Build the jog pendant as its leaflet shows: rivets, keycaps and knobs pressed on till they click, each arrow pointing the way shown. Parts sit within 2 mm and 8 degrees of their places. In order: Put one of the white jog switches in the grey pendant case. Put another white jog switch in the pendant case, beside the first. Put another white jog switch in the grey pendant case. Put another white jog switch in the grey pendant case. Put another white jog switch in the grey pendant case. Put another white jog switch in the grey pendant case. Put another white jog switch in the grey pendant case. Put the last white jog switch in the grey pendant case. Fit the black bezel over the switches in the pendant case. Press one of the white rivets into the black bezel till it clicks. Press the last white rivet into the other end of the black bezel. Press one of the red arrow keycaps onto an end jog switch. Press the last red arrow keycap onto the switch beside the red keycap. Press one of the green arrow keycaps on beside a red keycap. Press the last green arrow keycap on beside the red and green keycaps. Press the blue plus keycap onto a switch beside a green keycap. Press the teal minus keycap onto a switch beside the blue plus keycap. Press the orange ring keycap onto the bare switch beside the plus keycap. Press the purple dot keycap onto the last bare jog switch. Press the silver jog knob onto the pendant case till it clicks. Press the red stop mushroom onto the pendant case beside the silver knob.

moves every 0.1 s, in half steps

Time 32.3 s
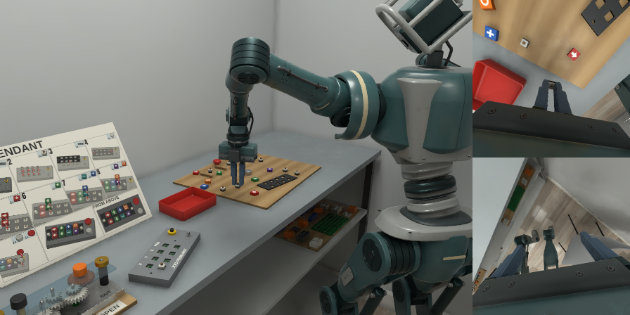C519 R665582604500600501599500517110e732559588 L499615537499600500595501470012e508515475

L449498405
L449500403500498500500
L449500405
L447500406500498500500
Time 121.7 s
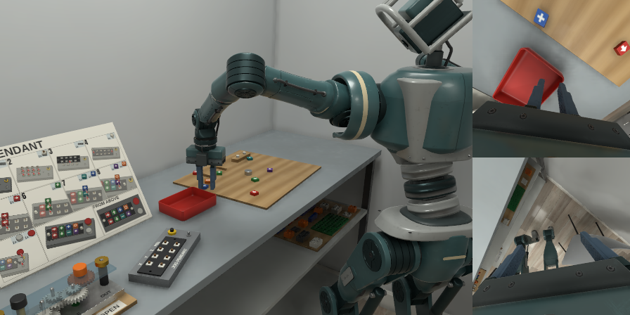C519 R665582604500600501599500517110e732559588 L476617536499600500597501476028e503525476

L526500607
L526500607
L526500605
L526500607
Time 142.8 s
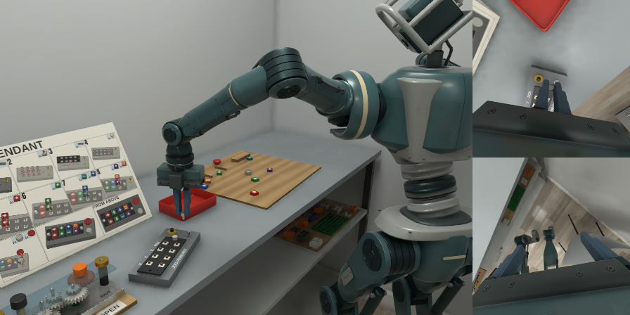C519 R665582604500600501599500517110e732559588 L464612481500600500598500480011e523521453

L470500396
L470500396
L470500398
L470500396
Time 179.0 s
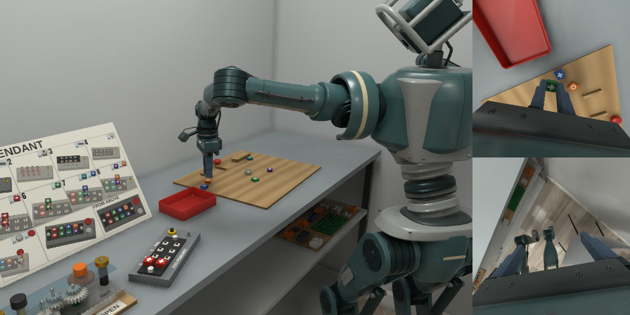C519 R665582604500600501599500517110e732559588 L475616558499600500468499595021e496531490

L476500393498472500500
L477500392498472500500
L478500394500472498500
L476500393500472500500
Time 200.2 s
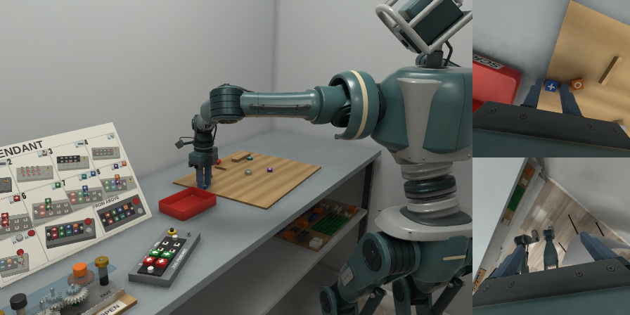C519 R665582604500600501599500517110e732559588 L471628562498600500548500588036e493544496

hold
L500500500500500500465
hold
hold
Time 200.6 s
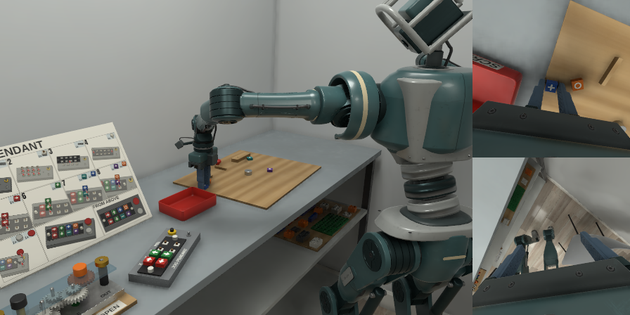C519 R665582604500600501599500517110e732559588 L471628562498600500548500588022e493545496

hold
hold
hold
L500490500
L500476498
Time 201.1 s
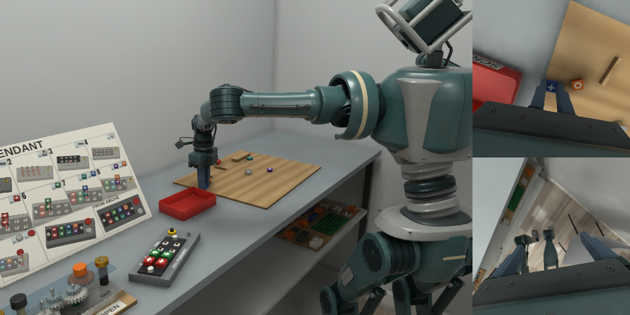C519 R665582604500600501599500517110e732559588 L471628562498600500548501588020e493544496

L499454492500502500500
L497440480500508498500
L492450455500518498500e514456461
L488470427500526498500e521446448
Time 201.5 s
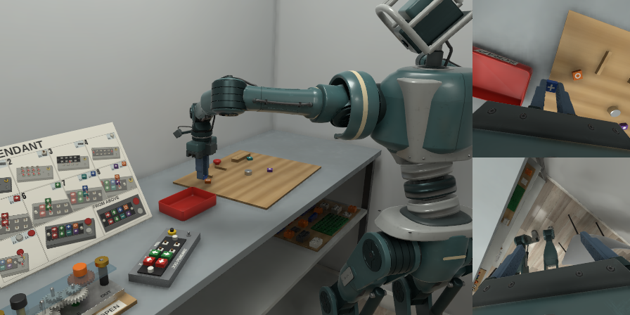C519 R665582604500600501599500517110e732559588 L470617557499600500554500584020e495537490

L486486407500532498500e527442445
L483496399500536498500e531446446
L482500396500538500500e534454448
L482500397500538500500
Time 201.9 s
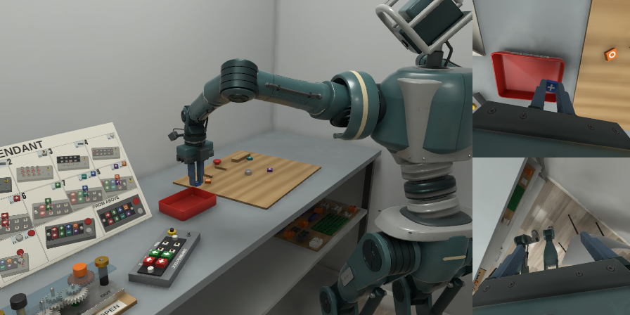C519 R665582604500600501599500517110e732559588 L466615536499600501573500568020e501526479

L482500397500538500500
L482500397500538498500
L482500397500538498500
L480500398500538500500
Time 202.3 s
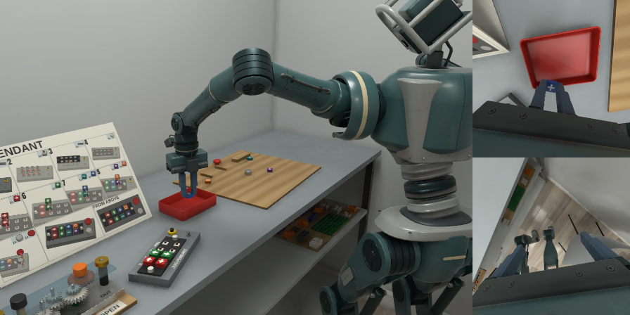C519 R665582604500600501599500517110e732559588 L463615517500600501588500548020e508521469

L480500398500538500500e531502454
L482500397500538500500e531508454
L482500397500538500500e529512458
L480500398498538500500e528514463
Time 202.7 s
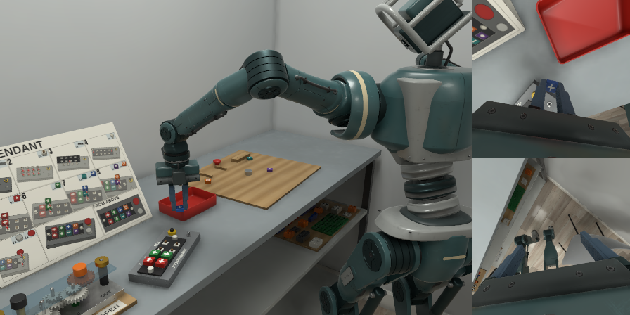C519 R665582604500600501599500517110e732559588 L459615492499600501598500519020e515522460

L480500398498540500500
L480500396500540500500
L480500398500538500500
L482500404500536500500
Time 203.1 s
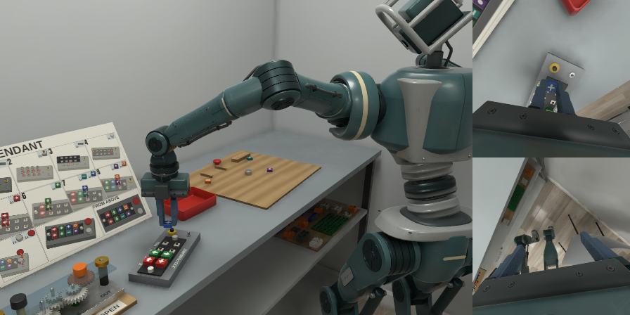C519 R665582604500600501599500517110e732559588 L455615470500600501600501491020e520526453

L485504421498530500500
L489510445498520502500
L495518470500512502500
L498520490
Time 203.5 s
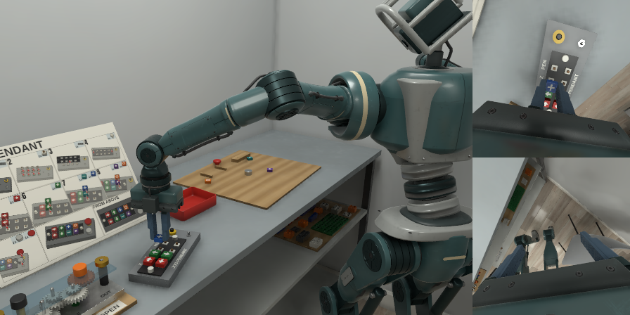C519 R665582604500600501599500517110e732559588 L453617457499600500597501475020e521531451

L498514500
L498508502
L500504500
hold
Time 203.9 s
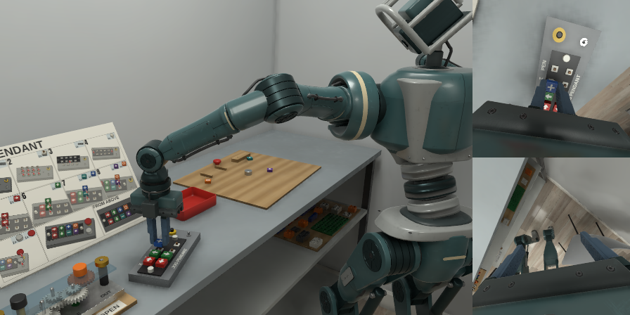C519 R665582604500600501599500517110e732559588 L453620457499600500597501475020e520532451

hold
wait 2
L500504500
L502508500
L500510500
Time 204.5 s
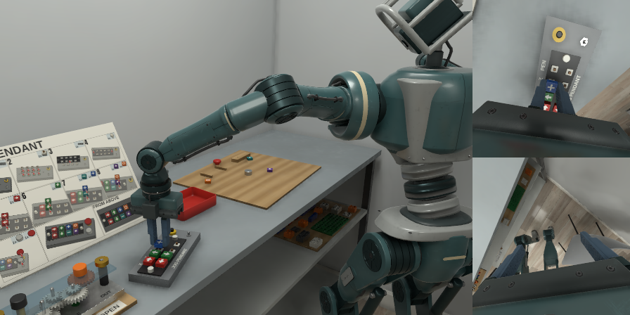C519 R665582604500600501599500517110e731559588 L453620457499600500597501475020e520533451

L500510500
L500512500
L500512500
L500508500
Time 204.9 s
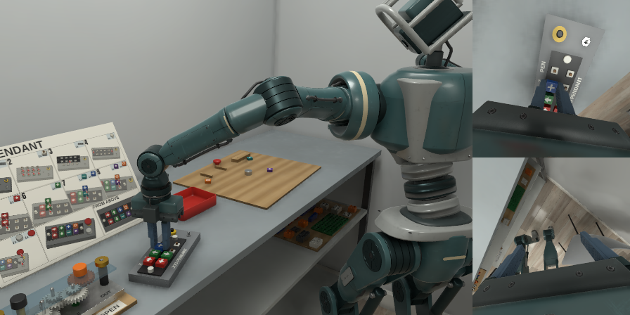C519 R665582604500600501599500517110e731559588 L453623458499600500597501475020e520534451

L500506500
hold
hold
L500502500500500500514
L500500500500500500507
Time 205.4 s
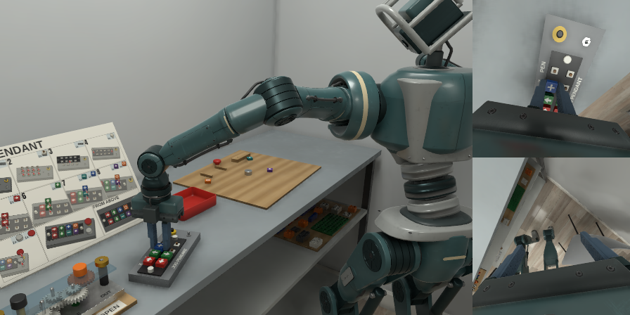C519 R665582604500600501599500517110e732559588 L453623457499600500597502475026e520534451

hold
hold
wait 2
L500490500
L500480502
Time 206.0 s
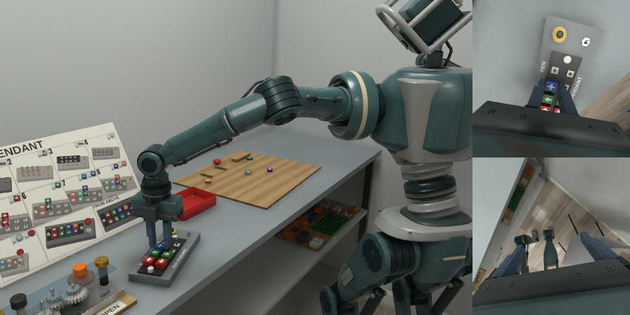C519 R665582604500600501599500517110e731559588 L453622458499600500597502475027e520533451

L503472506e508486497
L507470515500498498504e510486496
L515482542500494498500
L527494573500492500500
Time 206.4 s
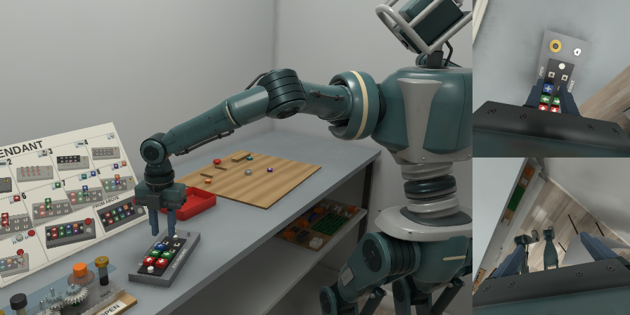C519 R665582604500600501599500517110e731559588 L455617464499600500597501478031e521530451

L534500594500492500497
L535500599500492500500
L536500603500490500500
L536500603500490500500
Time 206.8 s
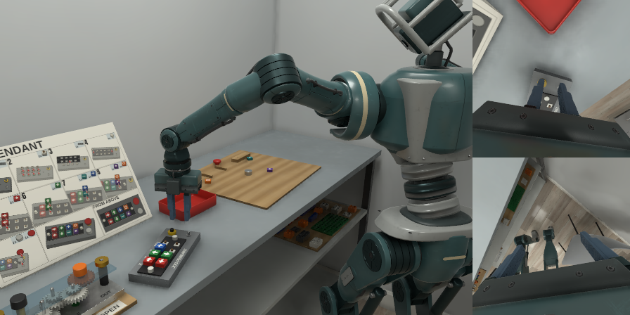C519 R665582604500600501599500517110e731559588 L462617485499600500599501484028e520523455

L538500603500490500500e480488526
L538500601502490498500
L536500603502490498500
L536500603500490500500
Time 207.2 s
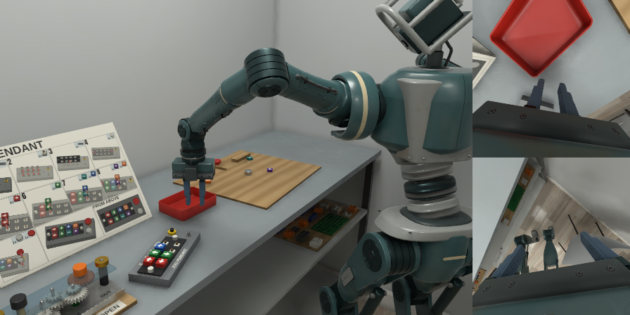C519 R665582604500600501599500517110e731559588 L470617508499600500600501491028e514521461

L536500603500490500500
L536500603500490500500
L536500601500490500500e462524541
L536500601500490500500
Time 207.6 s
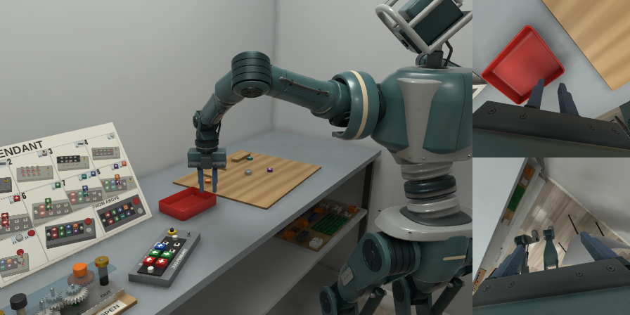C519 R665582604500600501599500517110e731559588 L478617530499600500600501498028e507523471

L536500603500490500500
L534500604500490500500
L534500604502490500500
L534500604502490500500
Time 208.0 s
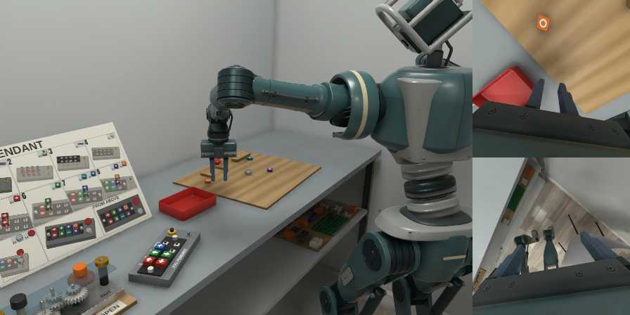C519 R665582604500600501599500517110e732559588 L484617550500600500600500505028e498532482

L536500601500490500500
L536500605500490502500
L534500604500492502500
L534498604500492500500
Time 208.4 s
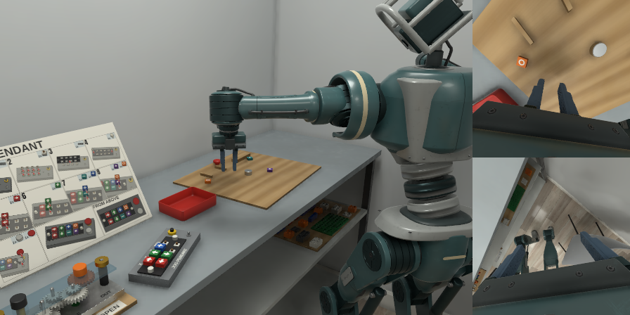C519 R665582604500600501599500517110e732559588 L492617572499600500599501512028e493547498

L536498603500490500500
L536500605502490502500
L536500605502490502500e515554601
L534500604500490500500
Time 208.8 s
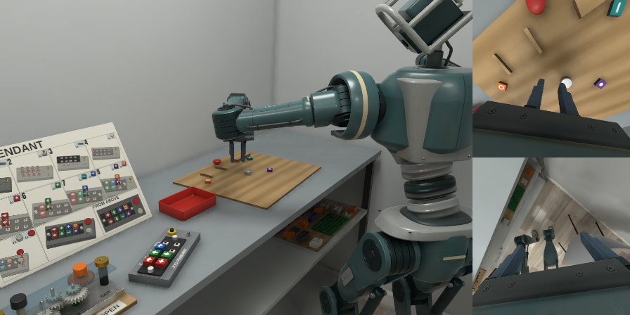C519 R665582604500600501599500517110e732559588 L499617594500600500598500520028e494562519

L536498605500492500500
L536500603500492502500
L536500605502490502500
L536502603502490502500
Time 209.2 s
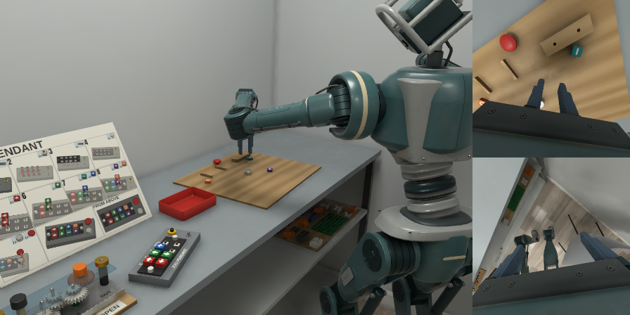C519 R665582604500600501599500517110e731559588 L507616616500600500596500526028e502568541

L532510594502492502500
L526520579500494500500
L515528550502496500500
L506532525
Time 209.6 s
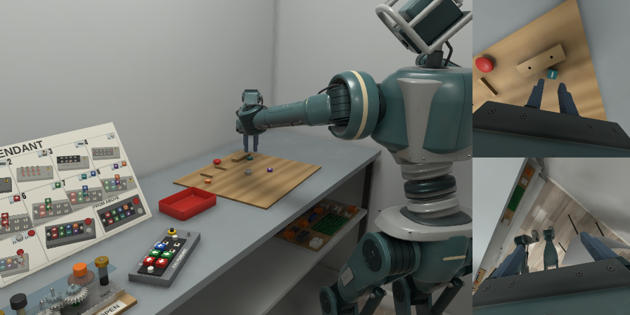C519 R665582604500600501599500517110e732559588 L513621633500600500595500531028e513569558

L499524506
L500514500
hold
hold
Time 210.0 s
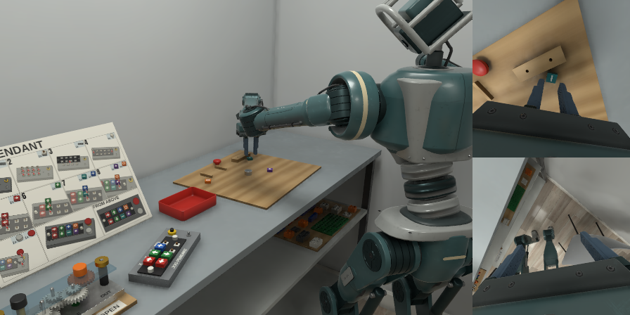C519 R665582604500600501599500517110e732559588 L513623633500600501595500531028e514570558

L498500500
hold
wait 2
L500506500
L498512500
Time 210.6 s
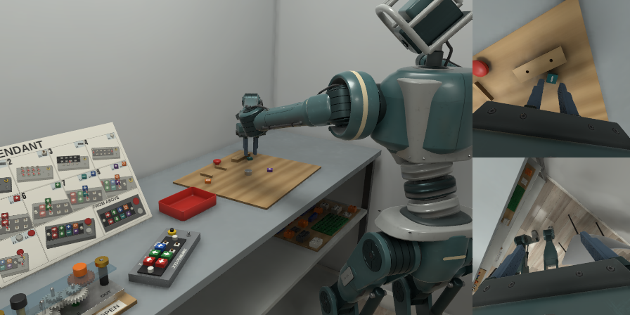C519 R665582604500600501599500517110e732559588 L513624633500600501595500531028e514570558

L498518500
L500520500
L500516500
L500508500
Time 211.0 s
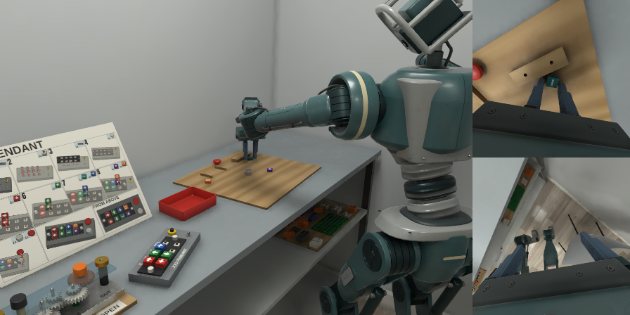C519 R665582604500600501599500517110e732559588 L513628633500600501595500531028e515572558

hold
L500502500500500500472
hold
hold
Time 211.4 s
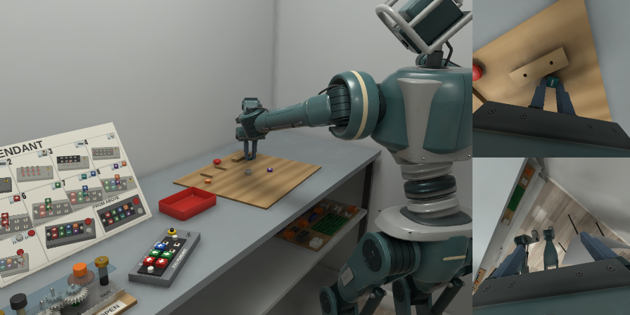C519 R665582604500600501599500517110e732559588 L513628633500600501595500531020e515572558

L500500500
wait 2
L500490500
L500476498
L497452492
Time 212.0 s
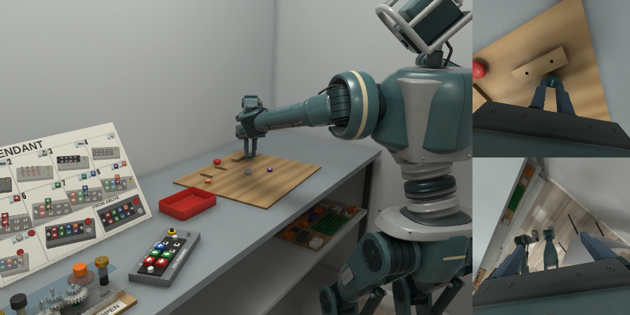C519 R665582604500600501599500517110e732559588 L513625633500600501595500531020e514571558

L495436481500502500500
L486444454500504500500
L477464427498506500500
L472486405498508498500
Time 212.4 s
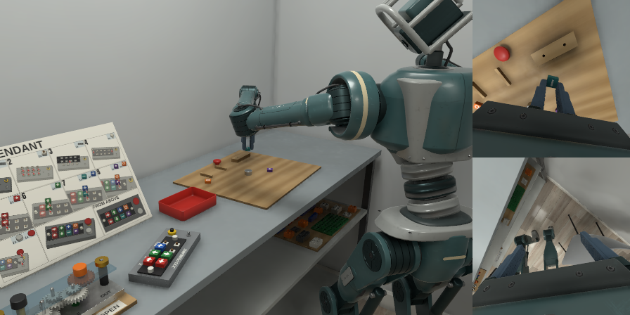C519 R665582604500600501599500517110e732559588 L509614622499600501596500528020e506568549

L471496400498510498500
L470502396498510498500
L470502396498510498500
L470502396500510500500
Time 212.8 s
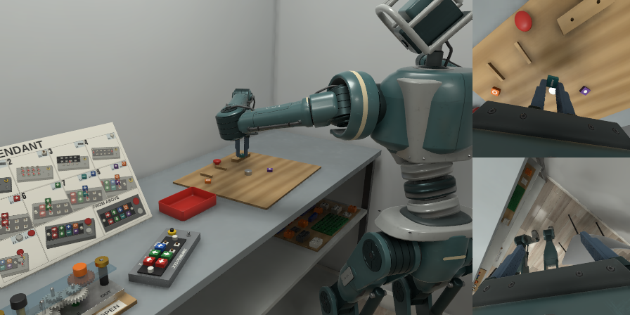C519 R665582604500600501599500517110e732559588 L503614600500600501598500521020e496564528

L468502396500508500500
L468502396498508498500
L470502396498510498500
L471500400500510498500
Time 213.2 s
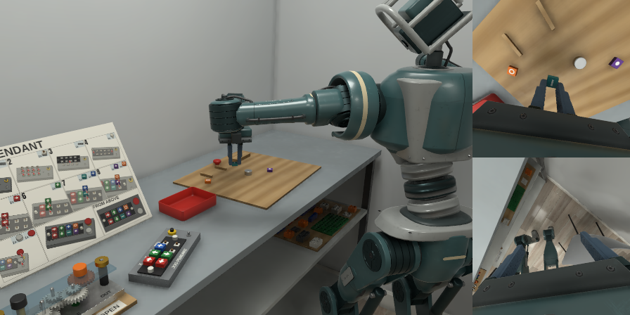C519 R665582604500600501599500517110e732559588 L497614581499600501599501515020e492553506

L470500398500508498500
L470500398498508498500
L470500398498510500500
L471500400500510500500e532430428
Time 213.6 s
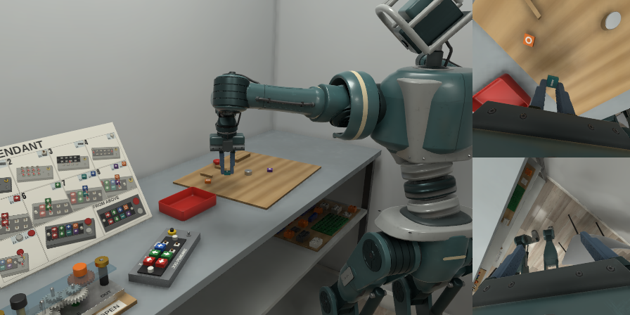C519 R665582604500600501599500517110e732559588 L491614559500600500600500508020e496536488

L471500400500508500500e537440431
L469500400500508500500
L470500398500510498500
L471500400500510498500
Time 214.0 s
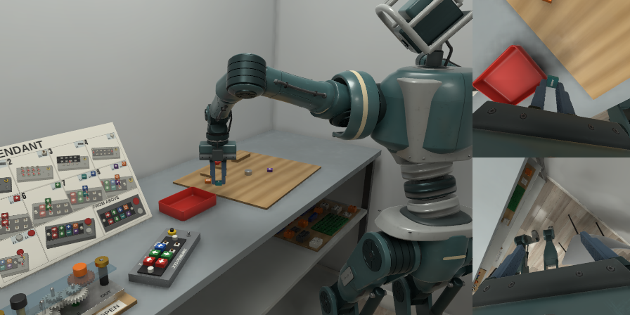C519 R665582604500600501599500517110e732559588 L483614534500600501600500500020e504524474

L471500400500508500500
L469500400500508500500e543478452
L468500398498510500500e543486452
L469500400498510500500e539492457
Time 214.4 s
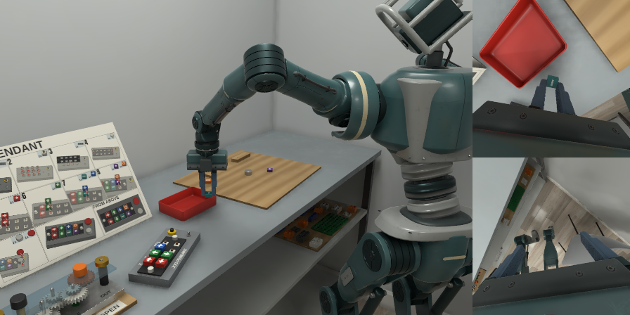C519 R665582604500600501599500517110e732559588 L477614513499600500600501493020e514518464

L471500400500508500500
L468500398500508500500
L468500398500510500500
L469500400500510500500
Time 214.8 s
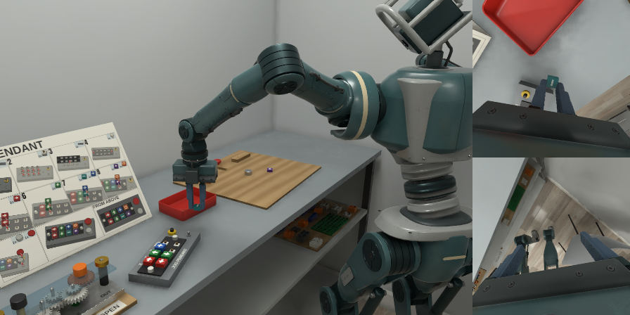C519 R665582604500600501599500517110e732559588 L470614491500600501599501487020e521518456

L469500400498510500500e527518467
L469500400498510500500
L468500398500510500500
L471500400500510500500
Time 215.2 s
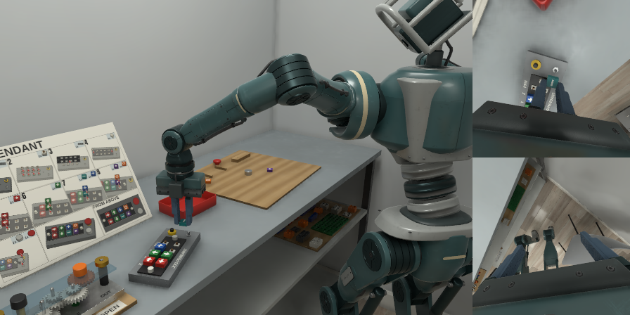C519 R665582604500600501599500517110e732559588 L464614469500600501598500480020e526523449

L471500403500508502500
L475506423498508502500
L482510444498506500500
L489516471
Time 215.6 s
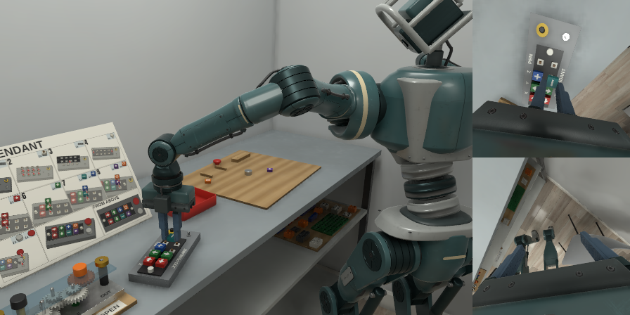C519 R665582604500600501599500517110e732559588 L460616454499600500597501476020e527528447

L496520490
L498516500
L500508500
hold
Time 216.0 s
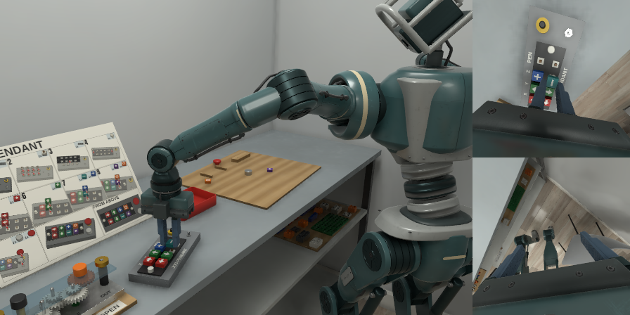C519 R665582604500600501599500517110e732559588 L459618454499600500597501475020e526529447

hold
L500500500
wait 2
L500504500
L500506500
L500506500
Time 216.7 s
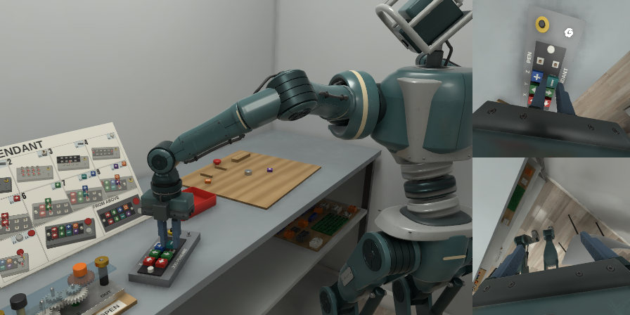C519 R665582604500600501599500517110e732559588 L459619454499600500597501475020e526530447

L500506500
L500508502
L500510502
L500506500
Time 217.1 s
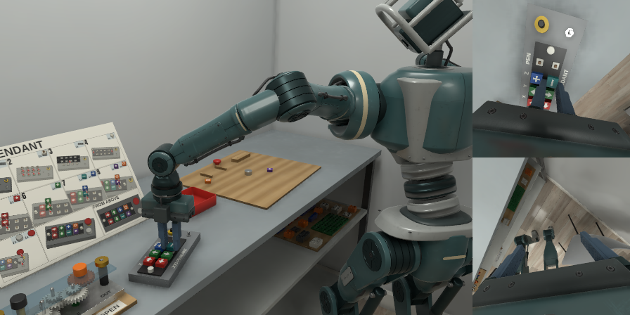C519 R665582604500600501599500517110e732559588 L459621454499600500597501475020e526531447

hold
hold
hold
L500500500500500500515
L500500500500500500508
